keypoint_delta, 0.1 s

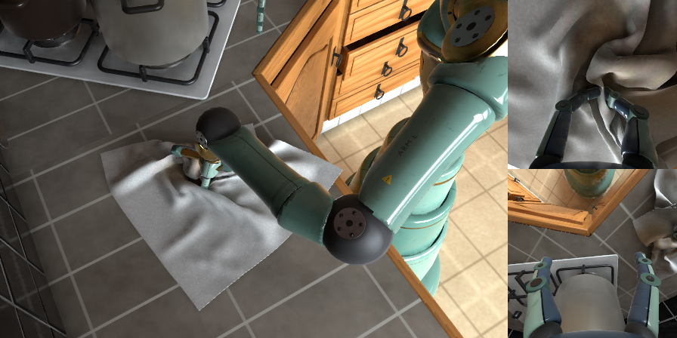R 14 572 661, 0 100 0, -27 0 -96, 83, tips 0 -50 96, 0 49 97. L -95 748 421, -20 98 5, 23 -1 97, 0, tips 0 14 96, 0 4 93. Camera 757, -1 86 51, 100 2 0

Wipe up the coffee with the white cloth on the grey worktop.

R499500499 L500502521499500497499500497t500490497i500508495
